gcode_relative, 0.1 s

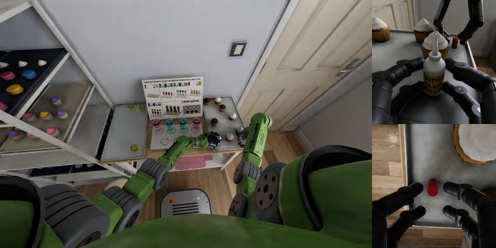R 426 -429 27, 0 0 -100, 100 8 0, 25, tips 19 -21 146, 18 20 146, -18 20 146, -18 -20 146. L 457 -261 35, 13 -96 -25, -99 -14 -1, 22, tips 19 19 146, 18 -19 147, -18 -20 146, -18 19 147. Base. Camera 103 -8 807, 54 -5 -84, -9 -100 0

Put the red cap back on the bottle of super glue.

T1 G91 G1 X0.0 Y0.0 Z0.0 A0.0 B0.0 C0.0 S25.9
T1 M100 (thumb) 0.0 2.7 -0.1
T1 M100 (index) 0.0 -2.4 -0.1
T1 M100 (middle) 0.0 -2.4 -0.1
T1 M100 (ring) 0.0 2.8 -0.1
T2 G91 G1 X0.0 Y0.0 Z0.0 A0.0 B0.0 C0.0 S7.4
